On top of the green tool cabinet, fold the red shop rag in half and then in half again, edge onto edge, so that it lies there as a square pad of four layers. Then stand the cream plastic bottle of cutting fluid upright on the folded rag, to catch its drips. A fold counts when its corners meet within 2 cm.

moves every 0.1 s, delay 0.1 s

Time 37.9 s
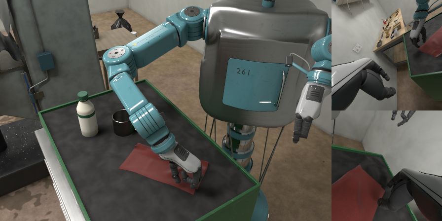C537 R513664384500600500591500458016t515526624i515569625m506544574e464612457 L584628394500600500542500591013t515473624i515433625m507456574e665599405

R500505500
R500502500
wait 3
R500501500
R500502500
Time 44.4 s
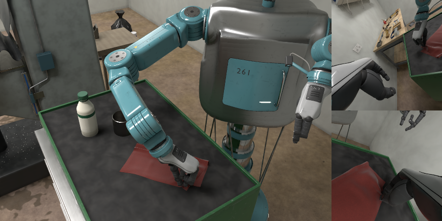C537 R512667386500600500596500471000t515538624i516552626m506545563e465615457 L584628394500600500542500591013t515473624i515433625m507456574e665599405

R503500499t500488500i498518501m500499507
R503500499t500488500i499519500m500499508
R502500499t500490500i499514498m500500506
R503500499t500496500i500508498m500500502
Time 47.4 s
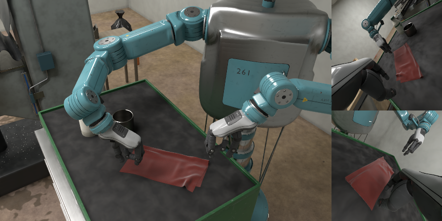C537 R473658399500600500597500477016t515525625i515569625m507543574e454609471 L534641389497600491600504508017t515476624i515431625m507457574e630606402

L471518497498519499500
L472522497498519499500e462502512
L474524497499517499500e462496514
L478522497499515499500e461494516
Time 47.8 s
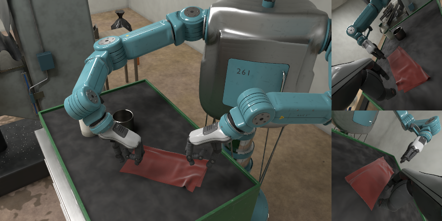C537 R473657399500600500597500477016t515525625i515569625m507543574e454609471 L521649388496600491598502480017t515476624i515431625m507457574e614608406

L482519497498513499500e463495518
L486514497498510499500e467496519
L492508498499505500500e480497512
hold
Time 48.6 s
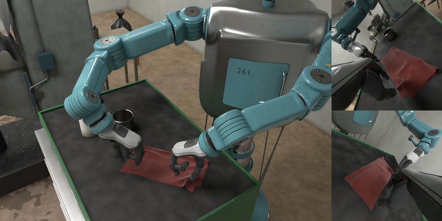C537 R473657399500600500597500477016t515525625i515569625m507543574e454609471 L513657386496599490592500460017t515476624i515431625m507457574e596606415

R500515500 L500515500
R500518501 L499518500
R499516501 L499516500
R500512500 L500511500
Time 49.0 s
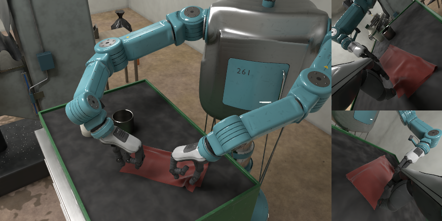C537 R473663399500600500597500477016t515525625i515569625m507543574e455611471 L512662386496599490592500460017t515476624i515431625m507457574e595608416

R500508500 L501507500500501499500
L500504500
L499501501500500500500
L500500500
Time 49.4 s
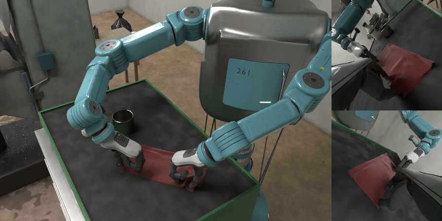C537 R473666399500600500597500477016t515525625i515569625m507543574e455613471 L512666386496599490591500459017t515476624i515431625m507457574e593610418

hold
R500500500
R500501500 L500501500
R500502500 L500502500
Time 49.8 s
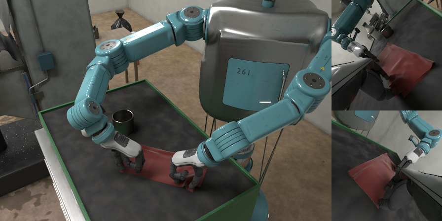C537 R473666399500600500597500477016t515525625i515569625m507543574e455613471 L512666386496599490592500460017t515476624i515431625m507457574e594610417

R500503500 L500503500
R500503500 L500503500
R500504500 L500503500
hold
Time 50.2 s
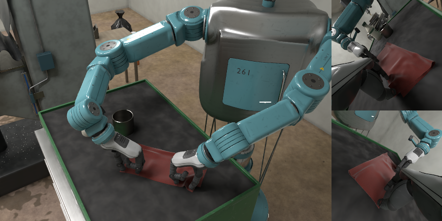C537 R473667399500600500597500477016t515525625i515569625m507543574e455613471 L512667386496599490592500460017t515476624i515431625m507457574e593610418

R500504500501500499500i500500501
hold
L500502499
R500504500500500500500i499501500
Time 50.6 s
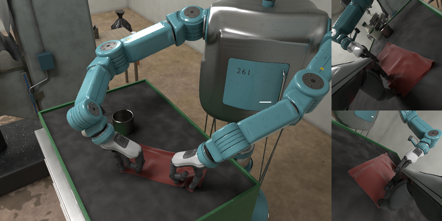C537 R473667399500600500597500477016t515524625i516568626m507543574e455613471 L512667386496599490592500460017t515476624i515431625m507457574e593610418

Ri499502500
Rt500503500i499496500 Lt500497500i500502500
R501504500t500506500i500494500 L499502500t500495500i500504500
R502504500 L498502500
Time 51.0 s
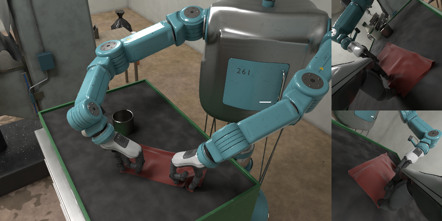C537 R473667399500600500597500477016t515524625i515568626m507543574e455613471 L512667386496599490592500460017t515476624i515431625m507457574e593610418

R502503499t500506500i501493500 L497503501t500495500i500505500
R502504499t500505500i501493500 L497503501t500496500i500505500
R502504500t500505500i501493500 L497502500t500496500i500504500
R502504500t500505500i501492500 L497503500t500496500i500505500
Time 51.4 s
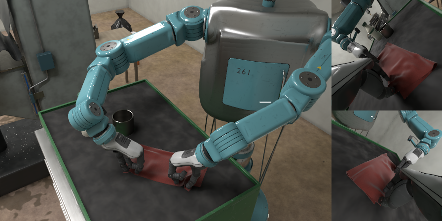C537 R475667399501600500597499477006t515531625i515561626m507543574e456613470 L511667387496599490592500460009t515471624i515436625m507457574e591610419

R501504500t500505500i501492500 L497503501t500496500i500505500
R502504500t500505500i501491499 L498502501t500495500i500504500
R502504500t500505500i502490498 L498503501t501495500i501505500
R502503500t500506500i501493498 L498503501t501495500i501505500
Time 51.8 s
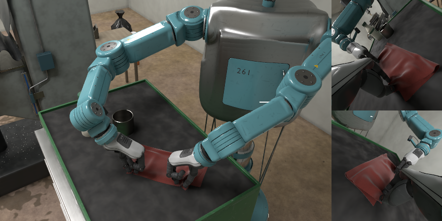C537 R476667399501600500597499477000t515536625i516554626m507543574e456613470 L510667387496599490592500460002t515466624i516441626m507457574e589609421

Rt500503499i500497499 Lt500495500i500505500
Rt501509497i501492497m500500499 Lt500495500i501505500
Rt501513496i502488496m500500497 Lt500495500i501505500
Rt501515495i502487495 Lt500494500i501506499
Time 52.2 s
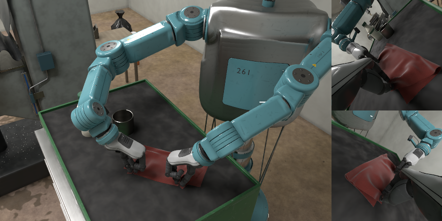C537 R476667399500600500597500477000t515536625i517551625m507543574e456613470 L510667388495599490592500460000t515461625i516445626m507457574e588609422

R500504500t501516495i502487495m500500497 Lt500493499i501507498
Rm500500497 Lt500494498
Rm500500497 Lt501490496i502511496m500500498e504498497
Rm500500497 Lt501486495i502516495m500500497
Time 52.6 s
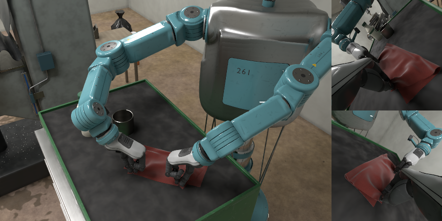C537 R476667399500600500597500477000t515537625i517551625m507543571e456613470 L510667388496599490592500460000t515460626i516445626m507457574e588609422

Rm500500497 L501503499m500500497
Rm500500497 Lm500500497
R500502500500500500500m500500497 L501501499m500500497
R500497501499500500500m500500497 L500496500499500500500m500500497
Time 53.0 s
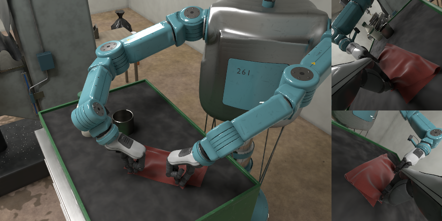C537 R476667399500600500597500477000t515537625i517551625m507543567e456613470 L510667388496599490592500460000t515460625i516446626m507457571e589608421

R501490502497500501500 L500490501498500501500m500500497
R501483504495500501500m500501498 L501482504497500501500m500500497
R502477507494500502500 L503477507496500501500t501488496i502512496m500500497
R503473511494500502500 L504473511495500501500t501492497i502509497m500500497
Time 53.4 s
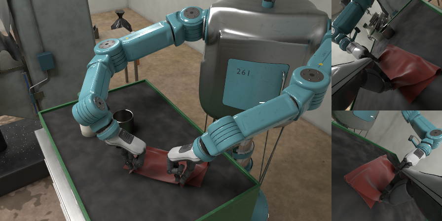C537 R477663399499600496597500477000t515537625i517551625m507544564e454612474 L510663388495599487592499460000t515460625i516446626m507457567e594606416

R504471514493500502500m500501499 L504471515495500502500m500499499
R506472518493500502500 L506472519496500502500t501491497
R507474521493500502500 L507475522496500501500t500489497i501510497e520484490
R507478524493500501500 L507478525495500501500t500488496i501511496e518486492
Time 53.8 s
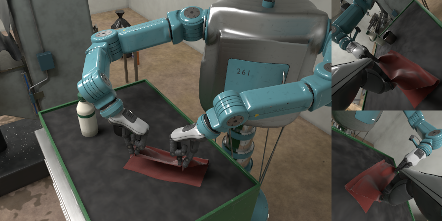C537 R478651405495599485597501477000t515537625i517551625m507545563e449607484 L512651394493598480592498460000t515461625i517447626m507456565e605597409

R508481527493500501500 L508481528495501502500t501487496i502513496m500499499e516489493
R509485529493500502500 L509484530496501502500t501486495i502514495m500499498e515491494
R510488531494500502500 L510488531496500501500e511487497
R510495532495499501500 L510495532496500501500
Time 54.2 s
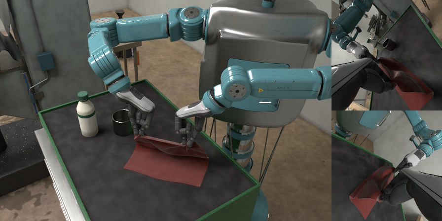C537 R481642415492596475597502476000t515537625i517551625m507545562e446602499 L515642405490596473592498460000t515461625i516447626m507455564e612592406

R509501532496499500500 L509501532497500501500t501485495
R509506532497500500500 L510507532
R509508530 L509508530
R508509526499500500500 L508509526500500500500
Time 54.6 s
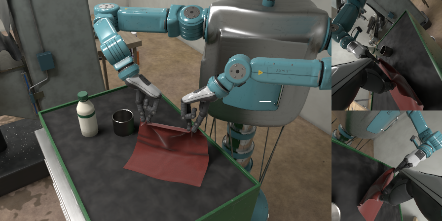C537 R486642429490594468597502476000t515537625i517551625m507545562e447595515 L519642419489594468592497460000t515461625i516447626m507455563e615588405

R507509521 L507509522
R505508516e504497515 L505508517e499499500
R503505511 L503506512t501488496i502511496
R501502506 Lt501491497i502508497
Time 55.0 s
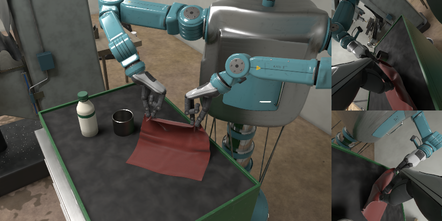C537 R489645439490594467597502476000t515537625i517551625m507545562e449591524 L522645428489594468592497460000t515461625i516447626m507455563e614588405

Lm500501502
hold
Lt500492498m500501503
L500500500
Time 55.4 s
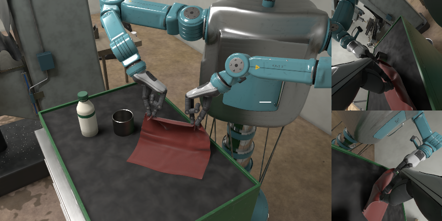C537 R489646440490594467597502476000t515537625i517551625m507545562e450590526 L522646430489594468592497460000t516460625i517446626m507456564e614588405

hold
Lm500500501
hold
R500503501 L501503501499500500500
R500508502 L501508503
R501514504 L501513504
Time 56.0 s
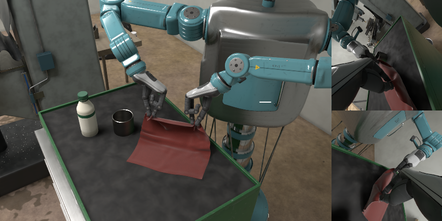C537 R489646440490594467597502476000t515537625i517551625m507545562e450590526 L522647430489594468592497460000t515460625i517446626m507456567e614588405

R501518504501499500500 L501517505501500500500
R500519503502499500500 L501519504502500500500
R500517501503500500500 L501518501503500499500
R500514500 L500514499
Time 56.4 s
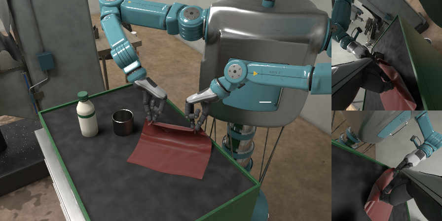C537 R489653442491594469597502477000t515537625i517551625m507545562e449591525 L523653432489594468592497460000t515460625i517446626m507456567e613593405

R500510499502500499500 L499510499502500499500
R499506499 L500506499
R500503500501500500500 L500503499501500500500
hold
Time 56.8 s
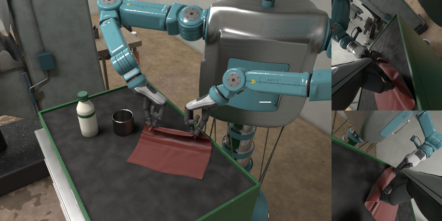C537 R489658441492595472597502477000t515537625i517551625m507545562e449592523 L523658431491595471592497460000t515460625i517446626m507456567e613596405

hold
hold
R498500494 L498500495
R496500487501500499500 L496500488501501500500
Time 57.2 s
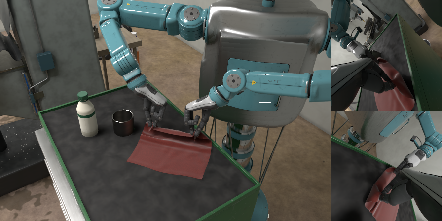C537 R489658442491596472597502477000t515537625i517551625m507545562e449592523 L523658431490595472592497460000t515460625i517446626m507456567e613596405

R494500480502500499500 L494501481502501500500
R493501476502500499500 L493501476503500500500
R492501474502501500500 L492501474503500499500
R492502474502501500500 L492502474502500499500
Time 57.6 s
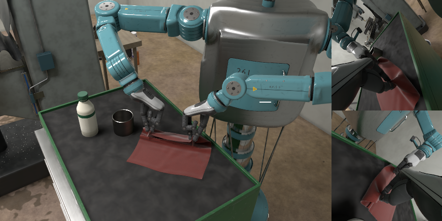C537 R487658434493596474597501477000t515537625i517551625m507545562e447596516 L521658424490596474591498459000t515460625i517446626m507456567e614597405

R492502474502500499500 L491502475502500500500t500491497i501510497
R492503475502500499500 L492502475503500500500t500490497i501511497m500500499e496516502
R493503478502500500500 L493503478t500491497i501510497e496522503
R494502481502500500500 L495503481502500499500t500490497i501511497e496521504
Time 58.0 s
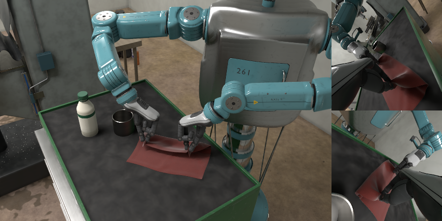C537 R484660423494597477597501477000t515537625i517551625m507545562e446602505 L517659413491597478591499459000t515460625i517446626m507456567e613601406

R496501485 L496502485t501488496i502511496m500499498
R497501489501500500500 L497501489t500489497i501510497
R498501494 L498501494t500490497i501509497
Lt500492497
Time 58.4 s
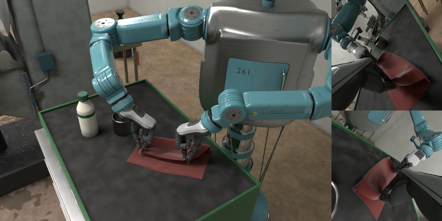C537 R482660417494598480597501477000t515537625i517551625m507545562e447605498 L515660407492598480591499459000t515461625i517447626m507455565e611607407

Li502509497m500501501
Lm500501502
Lt501491498
hold
R500500500 Lm500500501
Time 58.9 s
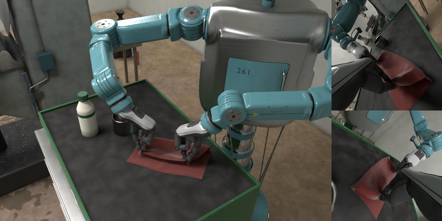C537 R482660416494598480597501477000t515537625i517551625m507545562e447605497 L515660406492598480591499459000t515461625i517447626m507456566e611607407

R499501495502501502500 L498501495501499498500
R497502489505502504500 L495502489501498495500
R496503483507502505500 L494504485502498493500
R495504481508501506500 L494505483502499493500t500491497i501511497
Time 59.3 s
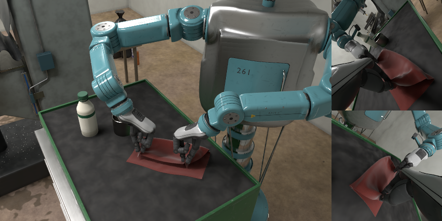C537 R481661413490598485597506476000t515537625i517551625m507545562e447606494 L514661403497598481592495461000t515460625i517446626m507456567e608607408

R498506485508501504500 L496507488502500495500t500490496i501512496m500500499
R501508493507500501500 L497508496502500498500t500489496i501513496m500499498
R502509498505500497500 L497508501503500501500t501487496m500500497
R502508499503500494500 L498507501503500503500t500490497i501507498m500500498
